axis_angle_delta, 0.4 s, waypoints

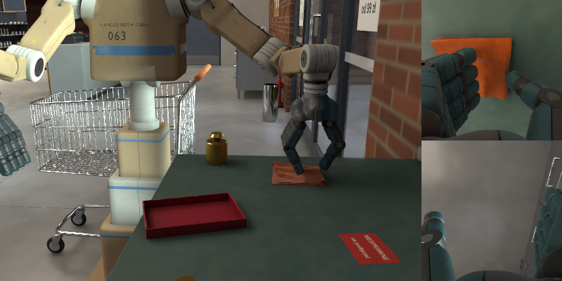R 662 -241 77, 0 0 -100, 0 100 0, 156, tips 0 -96 181, 43 93 184, 14 93 184, -14 93 184, -43 93 184. L 523 589 47, 0 -1 -100, 1 100 -1, 44, tips 0 36 180, 43 -34 184, 14 -34 184, -14 -34 184, -43 -34 184. Camera 1566 424 401, -96 -9 -28, -9 100 -1

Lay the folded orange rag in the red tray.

right position: 0.0 0.0 0.0; rotation: 0.17 0.91 0.38 0.1
left position: -0.1 0.0 -1.8; gripper: 4.4; thumb: 0.0 0.1 0.0; index: 0.0 0.0 0.0; middle: 0.0 0.0 0.0; ring: 0.0 -0.1 0.0; little: 0.0 0.0 0.0
